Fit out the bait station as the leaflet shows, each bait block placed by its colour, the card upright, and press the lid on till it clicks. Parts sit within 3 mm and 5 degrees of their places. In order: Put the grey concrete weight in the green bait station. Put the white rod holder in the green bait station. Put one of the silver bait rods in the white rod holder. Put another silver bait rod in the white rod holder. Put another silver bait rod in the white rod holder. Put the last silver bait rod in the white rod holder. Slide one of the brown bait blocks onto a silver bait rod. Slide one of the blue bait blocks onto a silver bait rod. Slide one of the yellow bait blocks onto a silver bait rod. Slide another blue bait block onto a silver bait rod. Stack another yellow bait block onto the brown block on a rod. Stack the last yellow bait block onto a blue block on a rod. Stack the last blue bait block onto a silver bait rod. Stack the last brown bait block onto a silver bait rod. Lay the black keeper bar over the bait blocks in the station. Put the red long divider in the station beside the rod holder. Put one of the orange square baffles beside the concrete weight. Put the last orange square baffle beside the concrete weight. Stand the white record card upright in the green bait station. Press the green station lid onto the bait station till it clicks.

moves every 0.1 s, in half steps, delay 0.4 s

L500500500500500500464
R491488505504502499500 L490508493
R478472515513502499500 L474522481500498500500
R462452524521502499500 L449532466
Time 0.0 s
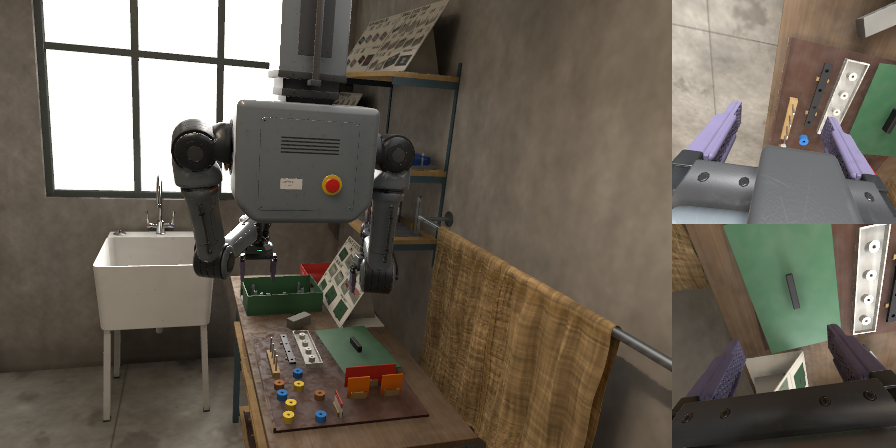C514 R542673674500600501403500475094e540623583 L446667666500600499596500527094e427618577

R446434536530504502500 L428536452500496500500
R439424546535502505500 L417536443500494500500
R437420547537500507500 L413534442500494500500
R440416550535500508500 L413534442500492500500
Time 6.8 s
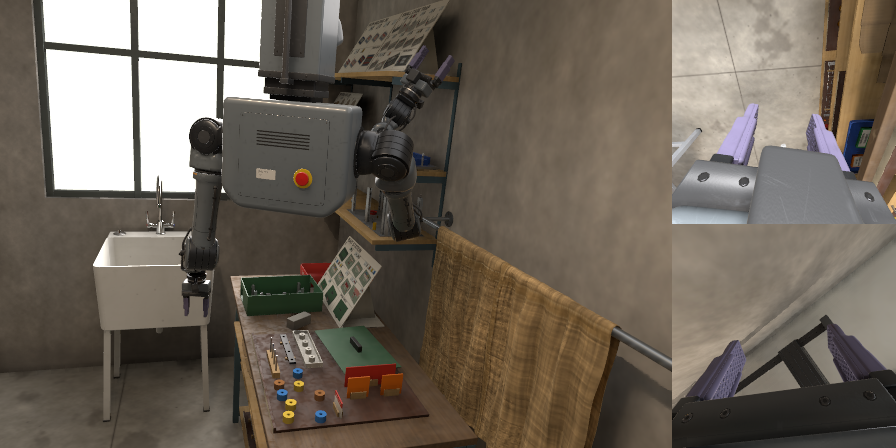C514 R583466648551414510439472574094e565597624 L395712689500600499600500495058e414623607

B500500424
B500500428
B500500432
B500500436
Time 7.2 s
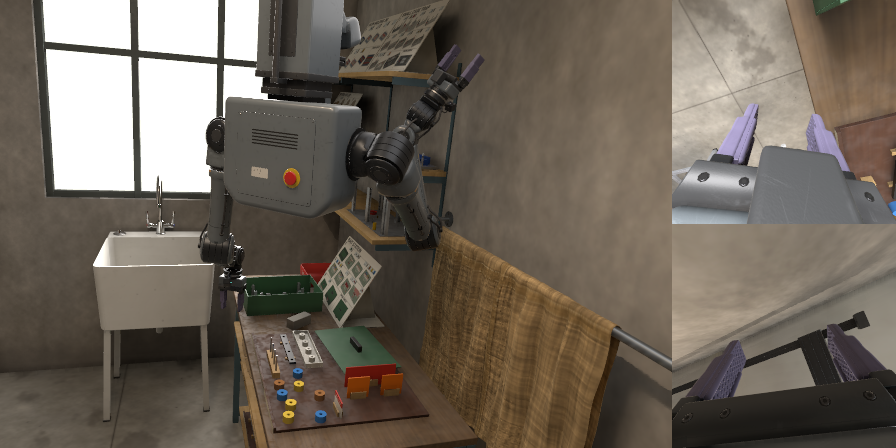C514 R597466620552414497459472587094e574597601 L426712706500600499595500470058e423623622

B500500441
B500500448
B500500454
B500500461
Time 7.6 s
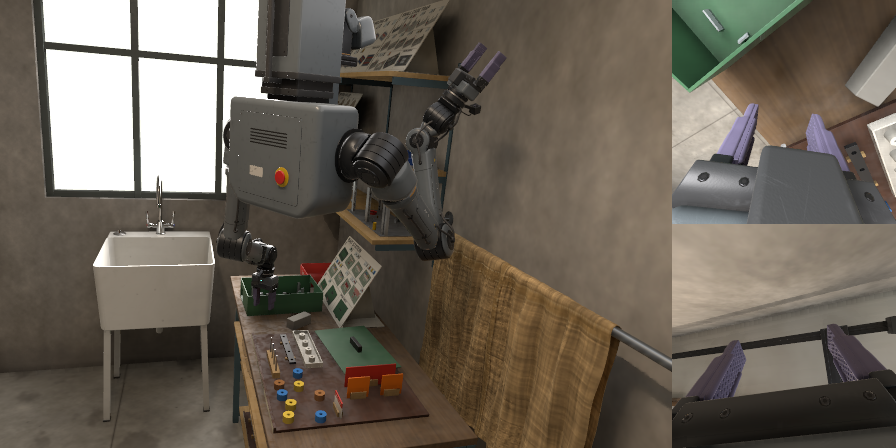C514 R603466593550414486479472594094e577597580 L454712714499600499587500451058e434623632

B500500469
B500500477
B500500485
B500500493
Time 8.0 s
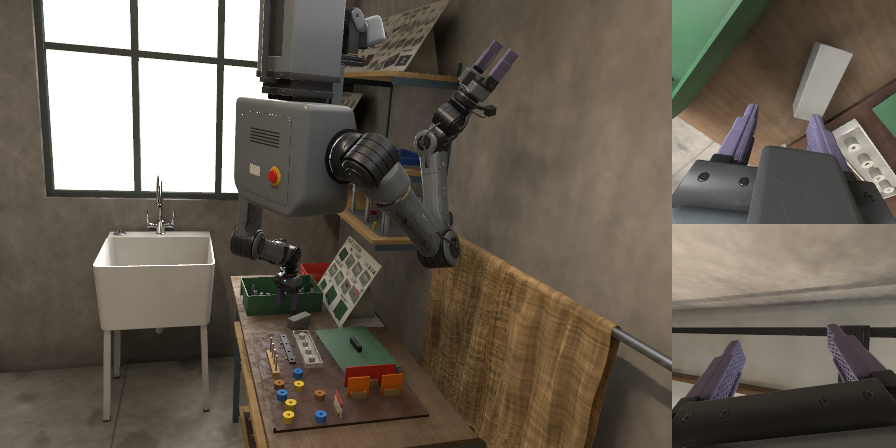C514 R604466575547414479492472596094e576597565 L474712715499600499579500439058e442623638

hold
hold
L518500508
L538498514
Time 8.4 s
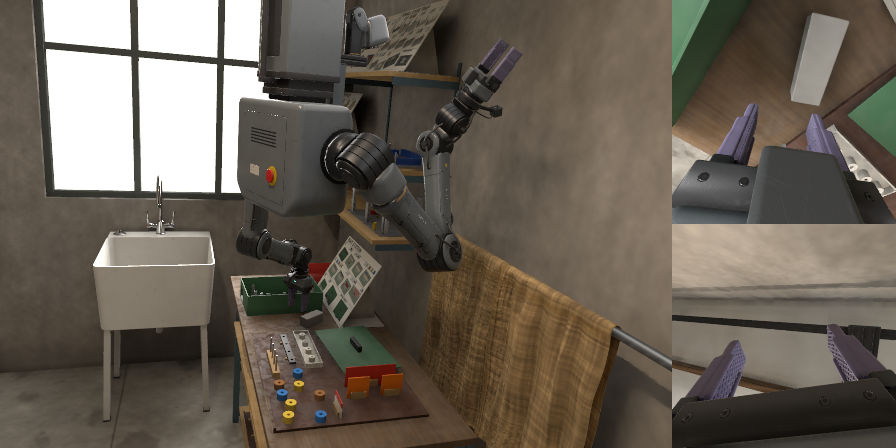C514 R604466568546414477497472596094e575597560 L481712715499600499576500435058e445623639

L557498526
L564502531
L556506527
L536512515
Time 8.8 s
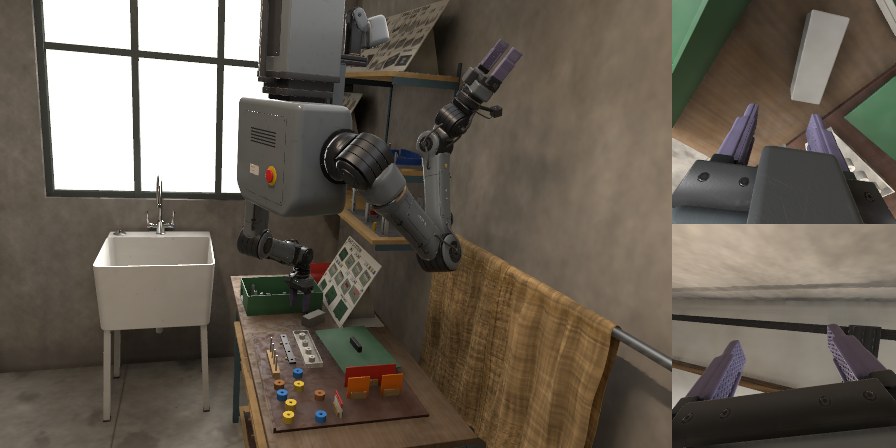C514 R604466568546414477497472596094e575597561 L485712717499600499576500435058e447623642

L515510505
hold
L500500500
L500500500
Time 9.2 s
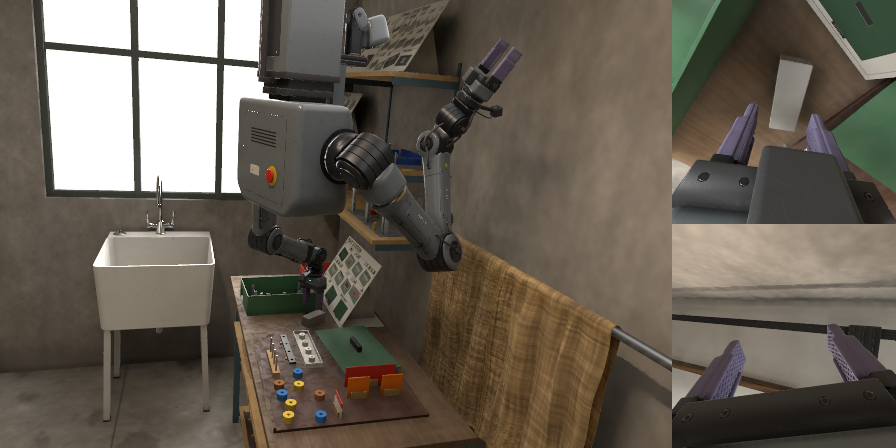C514 R604466568546414476497472596094e575597561 L496713722499600499576500435058e453622649

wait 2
L500514500501500499500
L500528500
L500542500
L501548501
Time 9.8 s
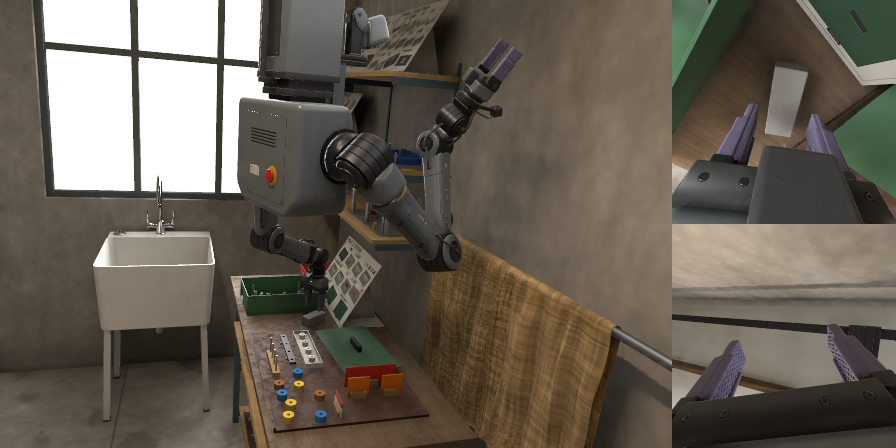C514 R604466568546414477497472596094e575597561 L497714722499600499576500435058e454622651

L501540501
L499528501
L499514501
hold
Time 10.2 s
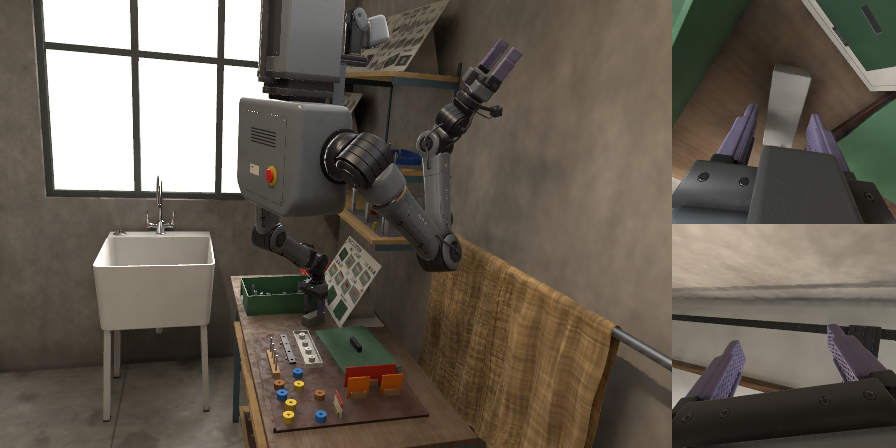C514 R604466568546414477497472596094e575597561 L497723722500600500576500435058e456620655

hold
L500500500501500501460
L500500500501500501460
L500500500500500500460
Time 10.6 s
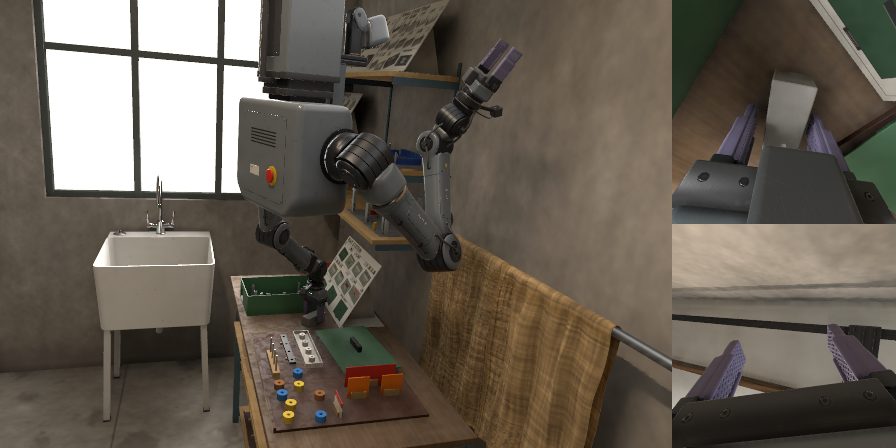C514 R604466568546414477497472596094e575597561 L497726723500600500576500435058e458620658

hold
L500500500500500500460
L500500500500500500460
hold
hold
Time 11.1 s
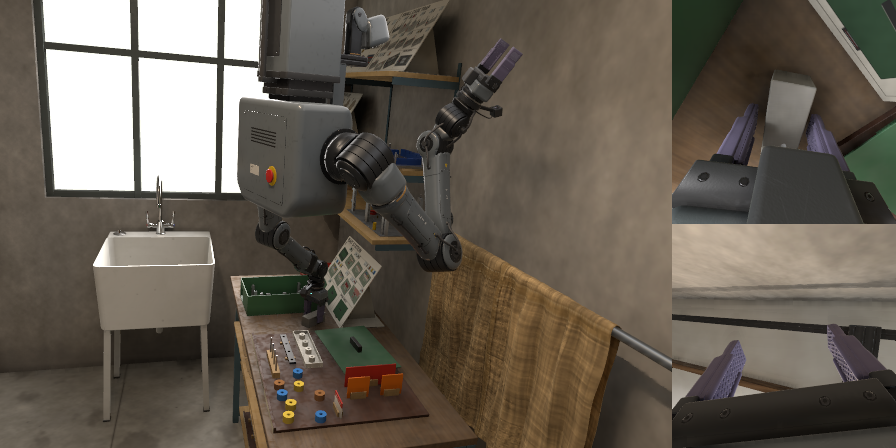C514 R604466568546414477497472596094e575597561 L497726723499600500576501435046e458620658

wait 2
L499476501
L497450506
L484428521500502500500
L472412534500506500500
L464410547500510500500
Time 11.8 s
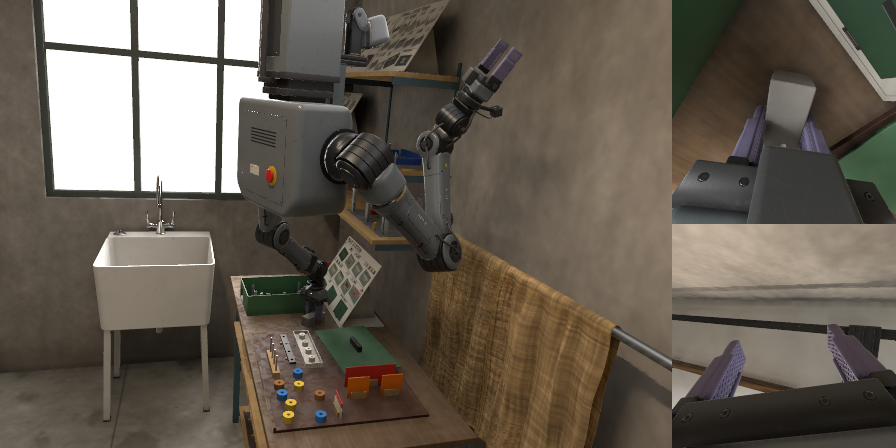C514 R604466568546414477497472596094e575597561 L497726722499600500576500435040e457620657

L461416555500512500500
L457420562500516500500
L455424566500518500500
L454430568500520500500
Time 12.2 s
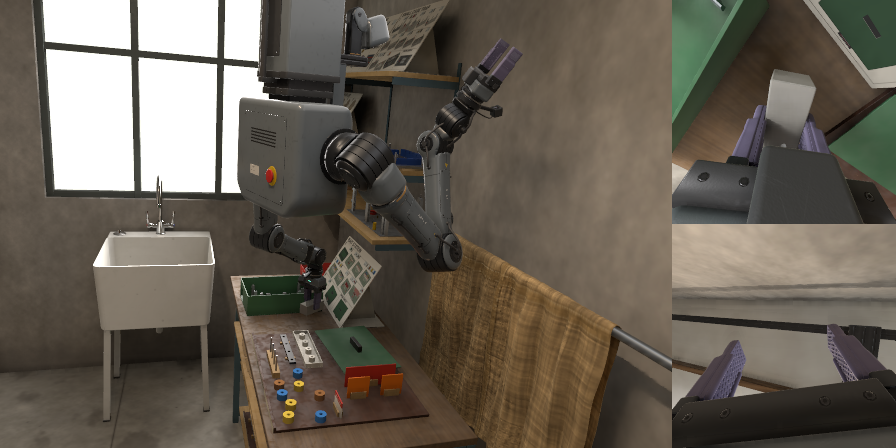C514 R604466568546414477497472596094e575597561 L493709728500600500574501432040e452621653

L454432568499522501500
L452432566499522501500
L452432566500522500500
L451432565500522500500
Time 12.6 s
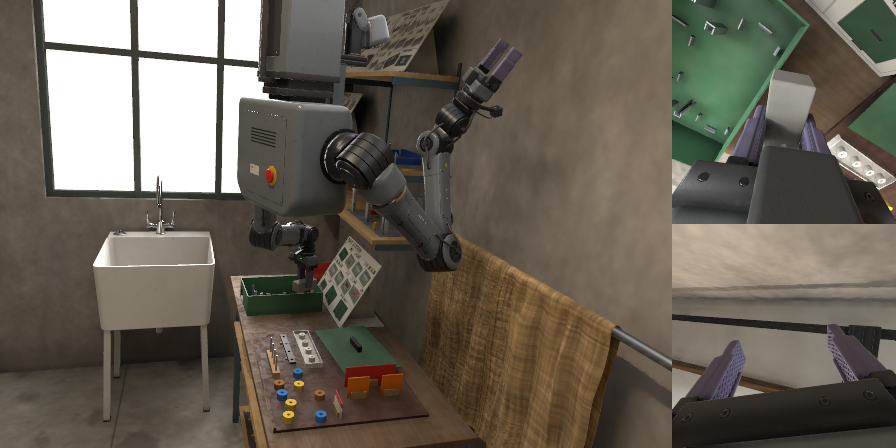C514 R604466568546414477497472596094e575597561 L484694739500600500566500425040e453620657

L451432565500520500500
L454430568500520500500
L454430568501520501500
L451432565501518501500
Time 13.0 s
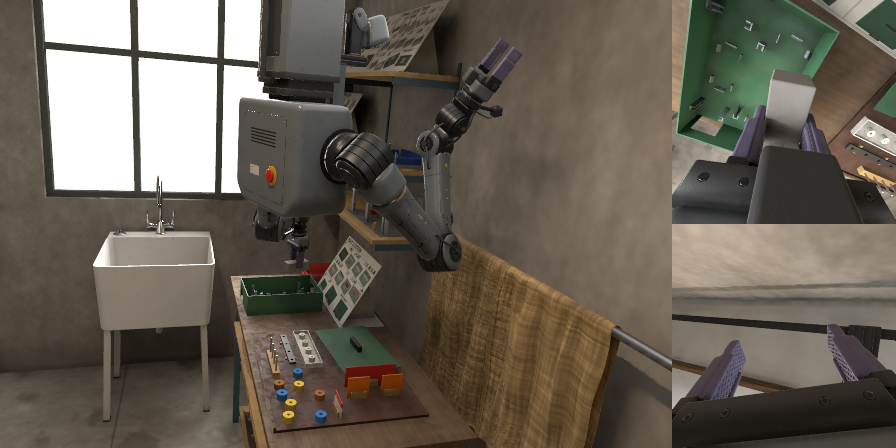C514 R604466568546414477497472596094e575597561 L472678755499600500550500413040e454615671

L451438559500514500500
L462458547500510500500
L475478532
L488492514500502500500
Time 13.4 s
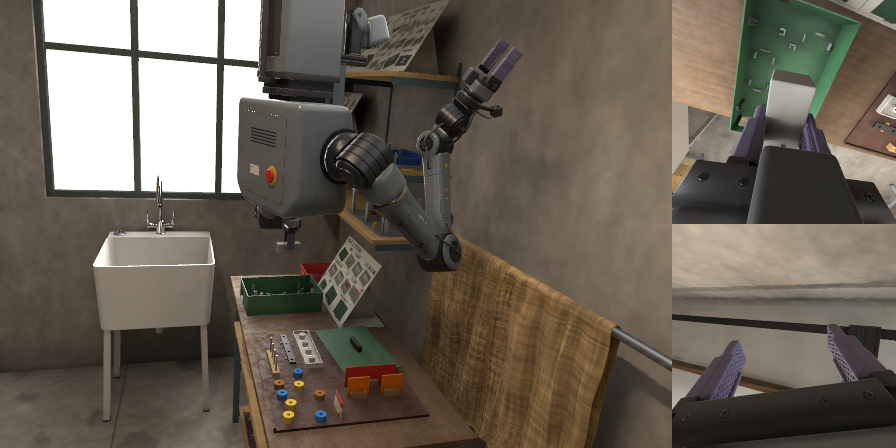C514 R604466568546414477497472596094e575597561 L462663770499600500536500407040e452606685

hold
hold
hold
hold
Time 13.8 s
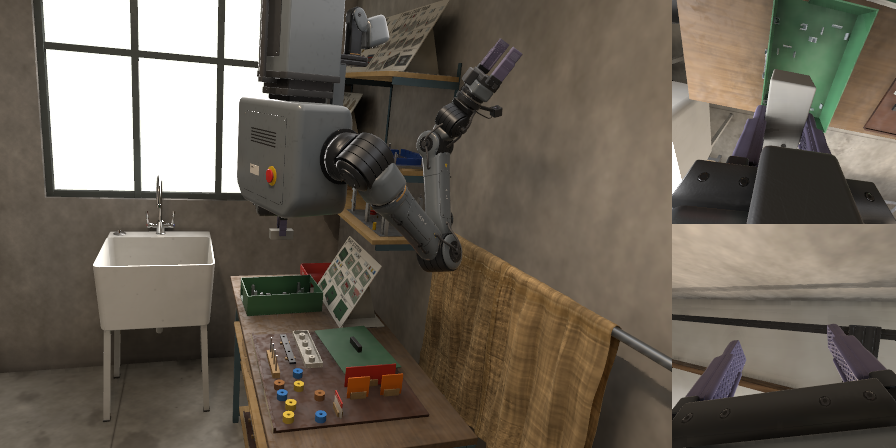C514 R604466568546414477497472596094e575597561 L455656778499600500530500405040e449600692

hold
L501498501
hold
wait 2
R500502500 L500500500
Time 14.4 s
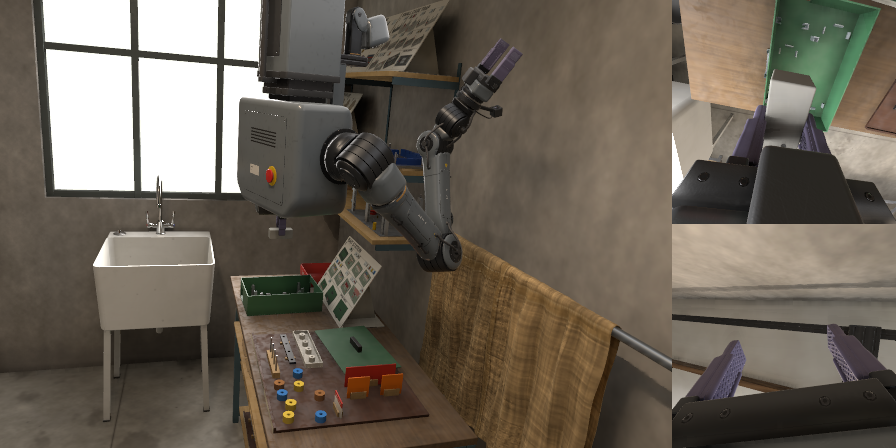C514 R604466568546414477497472596094e575597561 L455656779499600500530500405040e449600692

R500510500e500510500 L500508500e500510500
R500522500e500522500 L500518500e500522500
R500532500e501532501 L499528501e501534501
R500540500e500540500 L500536503e500540500
R500548500e496546496 L501546501e497542500
R500550500e495548494 L500548500e497540500
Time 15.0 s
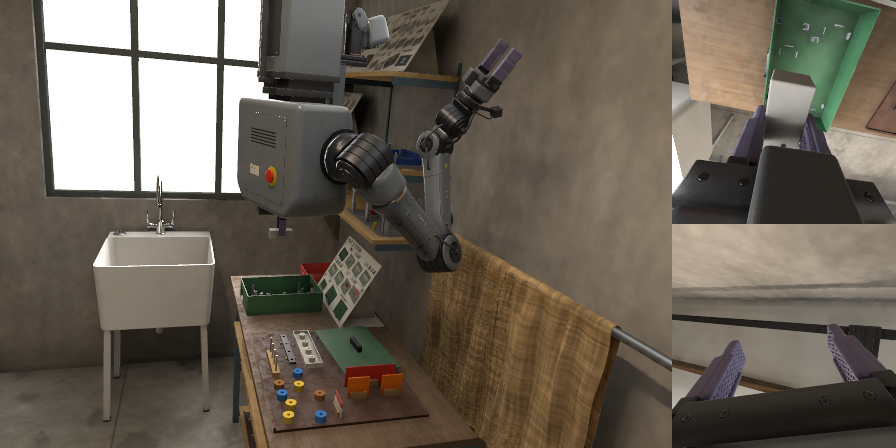C514 R604468568546414477497472596094e575599560 L455658779499600500530500405040e449603692

R500544500e497544497 L499542501e499540499
R499540501e500540500 L500536503e500540500
R500540500e500540500 L501536501e500540500
R500540500e500540500 L500538500e500540500
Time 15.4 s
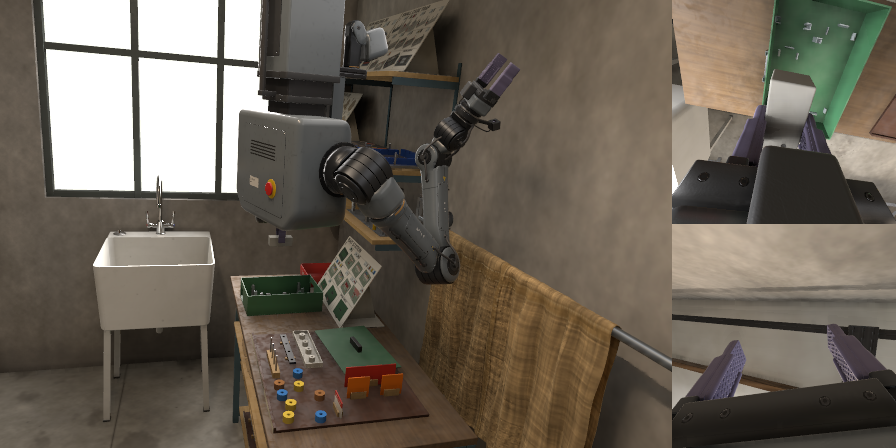C514 R604478568546414477497472596094e574609560 L455667779499600500530500405040e449611692

R500538500e501538501 L500536500e500540500
R501540501e501540501 L500538500e500540500
R501542501e500540500 L501538501e500540500
R500538500e501540501 L499536501e500540500
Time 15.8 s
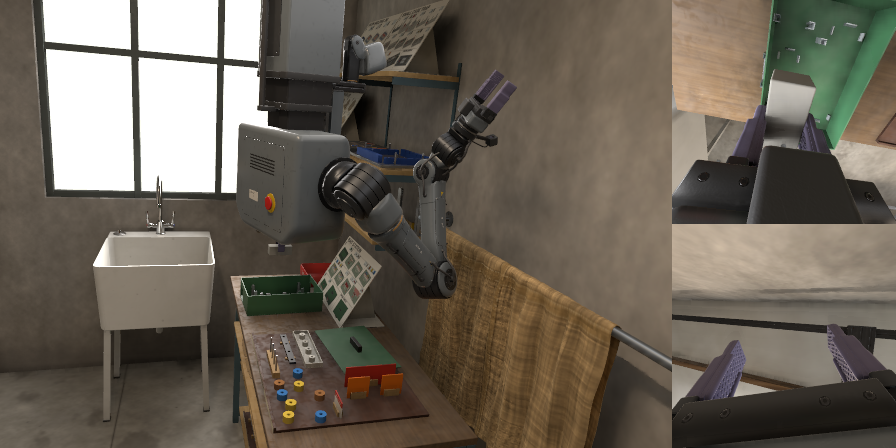C514 R604487568546414477497472596094e574618559 L455676779499600500530500405040e449620692

R500538500e501538501 L499536501e501540499
R500540500e500540500 L500536503e500540500
R500542500e499542499 L501538501e500540500
R500538500e501538501 L500536500e500540500
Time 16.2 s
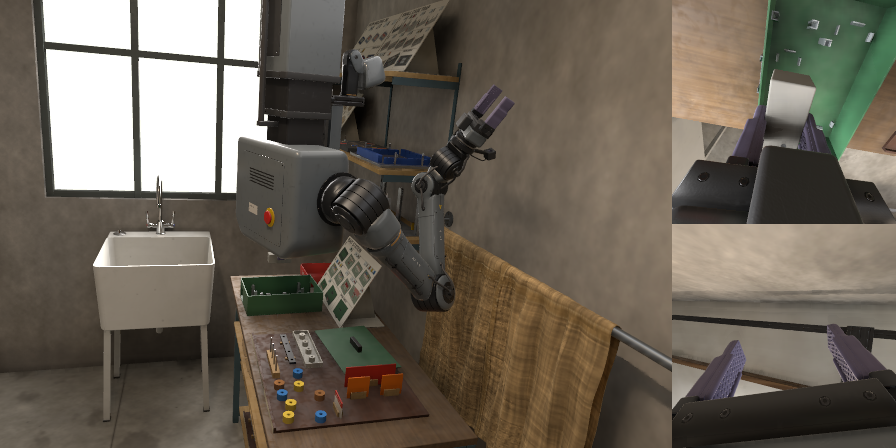C514 R604496568546414477497472596094e574627559 L455685779499600500530500405040e449629692

R500540500e501540501 L500538500e500540500
R500542500e500542500 L500538500e500542500
R499540501e501540501 L499536501e501542499
R499532501e504534504 L500530503e503540500
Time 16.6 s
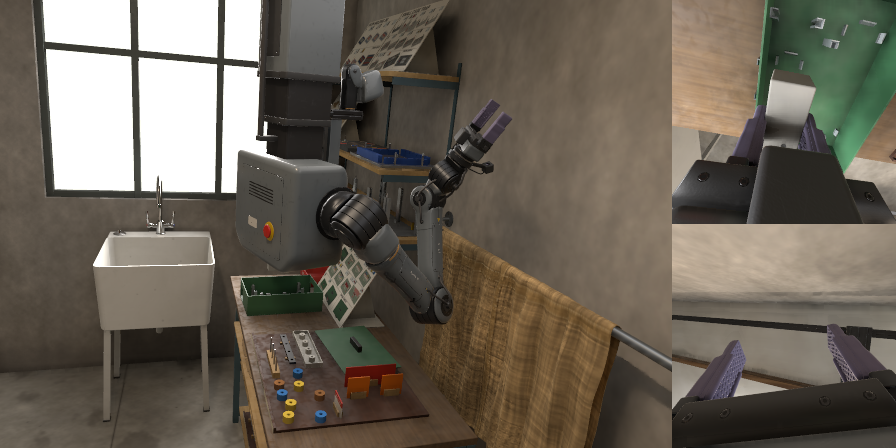C514 R604505568546414477497472596094e574636559 L455694779499600500530500405040e449638692

R501524501e507526507 L501522501e506536500
R500512500e505514506 L501510501e503522500
R500504500
hold
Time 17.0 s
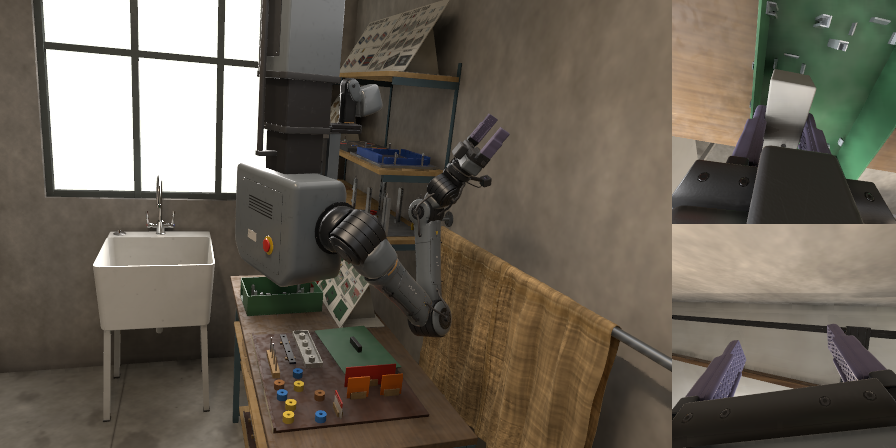C514 R604513568546414477497472596094e575644560 L454703779499600500530500405040e449647692

hold
hold
hold
L500488500
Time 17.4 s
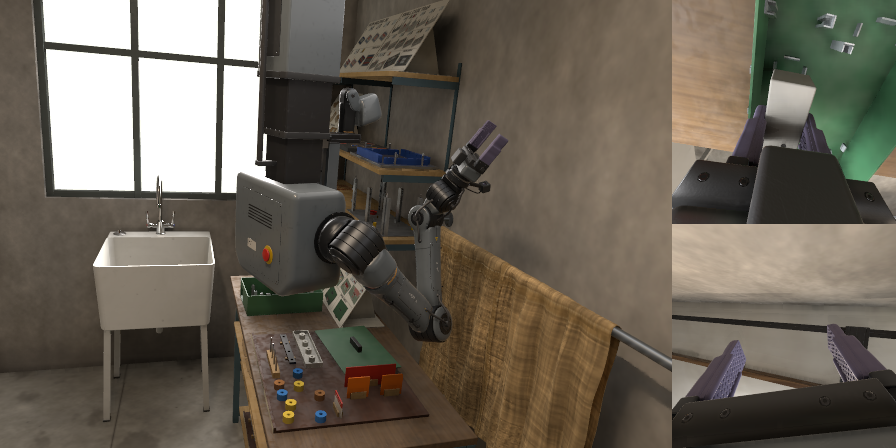C514 R604516568546414477497472596094e575646561 L455705779499600500530500405040e450650692

L500478503
L501480504
hold
L501496501
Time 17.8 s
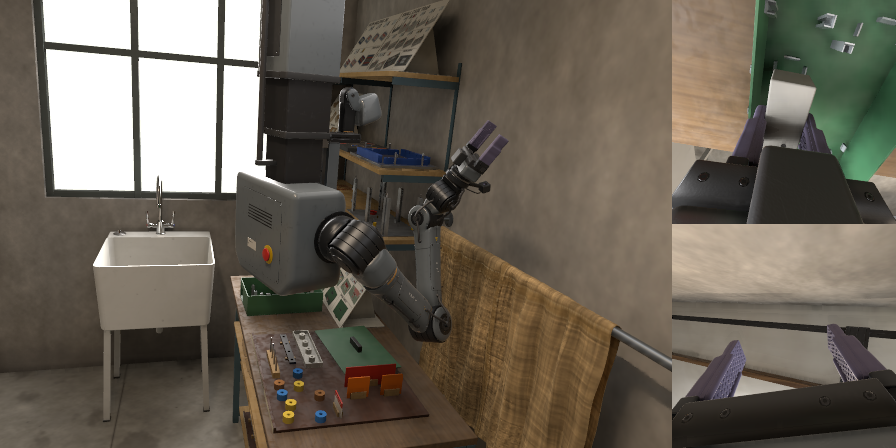C514 R604516568546414477497472596094e575646561 L455705779499600500530500405040e450650692

hold
L500496500
hold
hold
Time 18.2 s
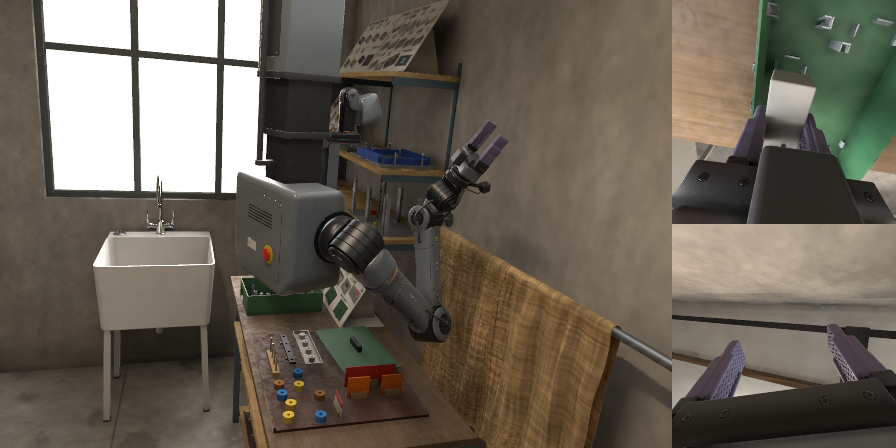C514 R604516568546414477497472596094e575646561 L455702779499600500530500405040e451650693

L500516500
L500536500
L501560499
L501574499
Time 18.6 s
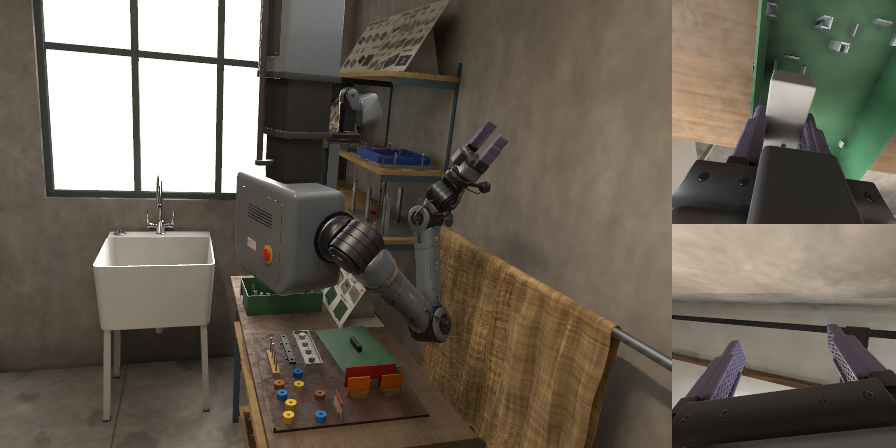C514 R604516568546414477497472596094e575646561 L455702779499600500530500405040e451650692

L501566499
L501548501
L501532501
L499520501
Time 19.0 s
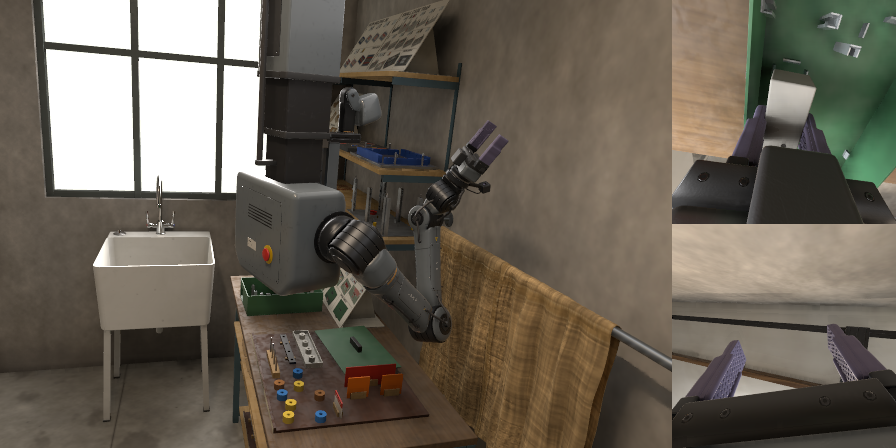C514 R604516568546414477497472596094e575646561 L455713779499600499530500405040e448650692

L497516500
L499516499
L500510500
hold
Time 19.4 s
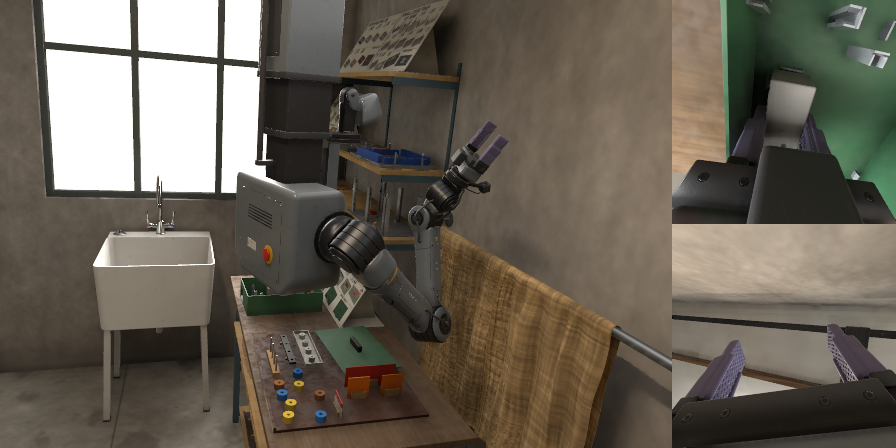C514 R604516568546414477497472596094e575646561 L455723778499600500530500405040e445649693

hold
L501506501500500500514
L503506503499500501507
hold
hold
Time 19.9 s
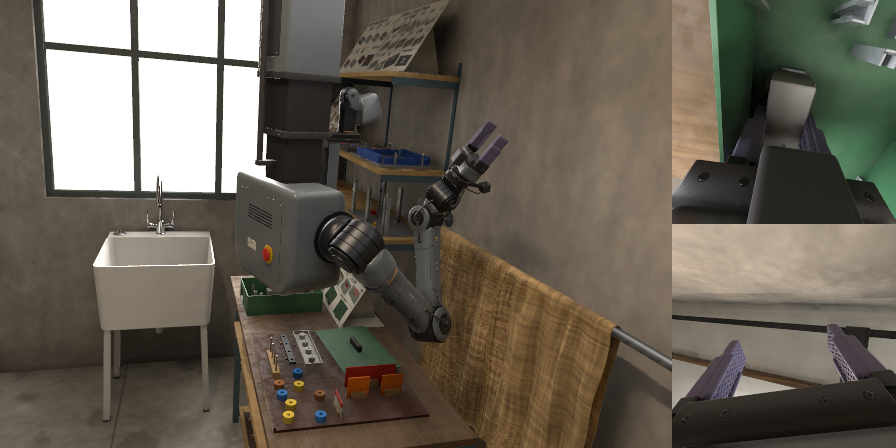C514 R604516568546414477497472596094e575646560 L455725778499600500530500405040e445648693

hold
L499500501500500500500
hold
hold
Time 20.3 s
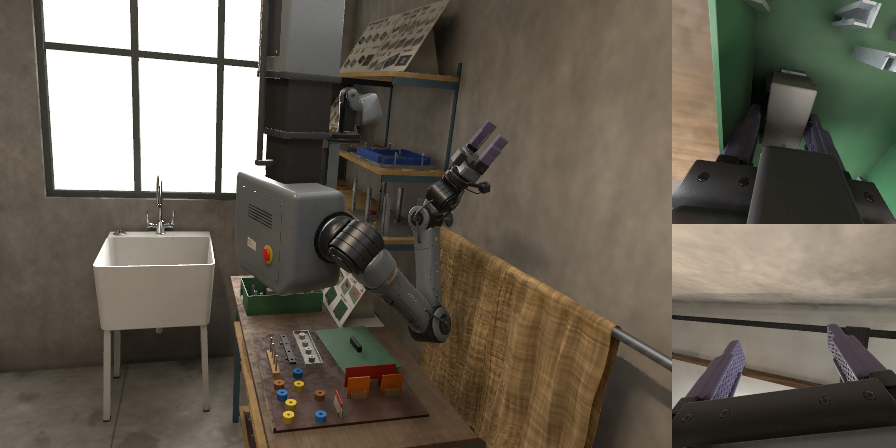C514 R604516568546414477497472596094e575646561 L455726778499600500530500405053e445648694

hold
hold
hold
R500492500e500492500 L501492499e500492500
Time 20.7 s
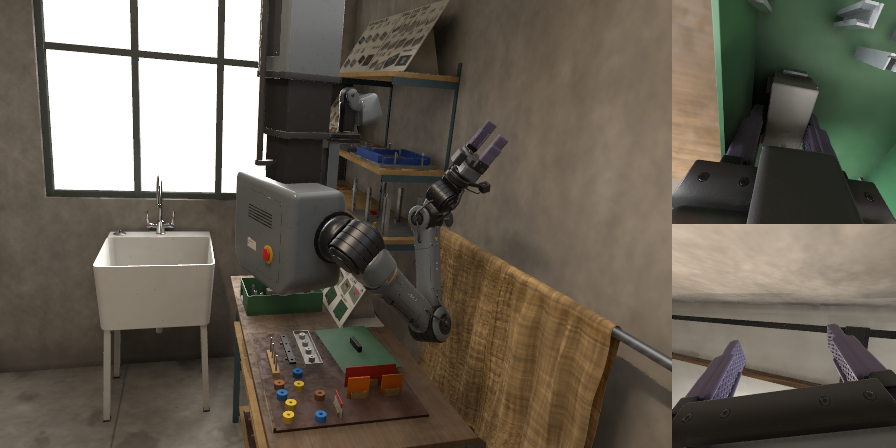C514 R604516568546414477497472596094e575646561 L455726779499600500530500405047e445648694

R500478500e500480500 L500478500e500478500
R500466500e500466500 L501464501e500464500
R500454500e503456503 L501454501e501460499
R500448500e504450507 L500448500e500460497
R500452500e503454506 L499452499e500460497
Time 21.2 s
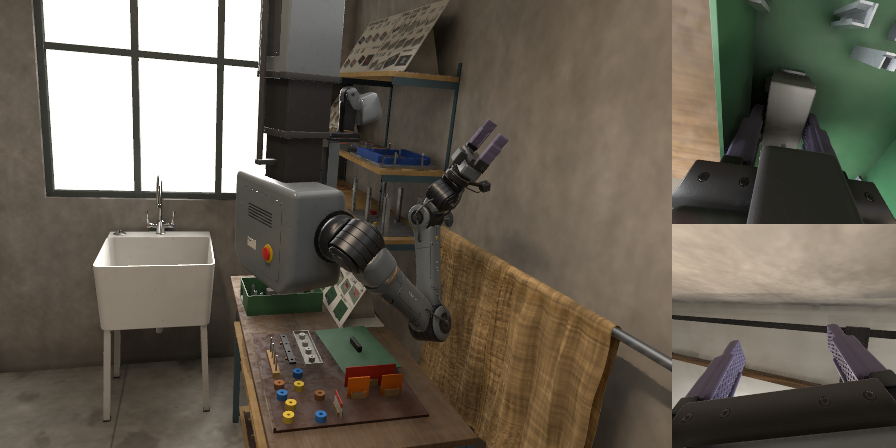C514 R604514568546414477497472596094e575646561 L455724778499600500530500405047e445647694

R500458500e500458500 L499458499e500460500
R500462500e499462499 L500462500e500458500
R500460500e499460499 L500460500e500458500
R500458500e500458500 L500458500e500458500
